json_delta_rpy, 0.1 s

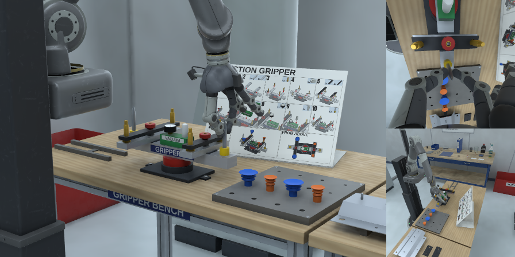R 471 -185 158, 15 -1 -99, 98 -11 15, 7, tips 0 -17 176, 30 121 160, 0 13 178, -30 119 162. Base. Camera -924 -1084 555, 79 57 -24, 58 -81 -1

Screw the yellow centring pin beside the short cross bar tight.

{"arm": {"position": {"x": -0.4, "y": 0.0, "z": -0.2}, "rotation": {"roll": -0.3, "pitch": 0.3, "yaw": -9.8}, "grip": 0.00, "index": {"index_x": 0.0, "index_y": -4.5, "index_z": 2.9}, "middle": {"middle_x": 0.0, "middle_y": -1.3, "middle_z": -0.4}, "ring": {"ring_x": 0.0, "ring_y": -2.2, "ring_z": 1.6}}}
